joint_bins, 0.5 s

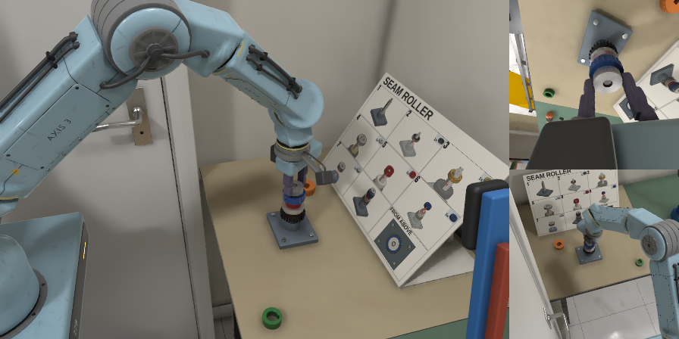R joints 2 45 21 91 -35 56 -112, 615 113 134, 0 0 -100, 83 56 0, 36. Torso joints 542. Base. Camera 384 -504 668, 20 78 -60, 97 -24 0

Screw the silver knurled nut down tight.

116 125 113 129 143 124 186 0 128 128 128 128
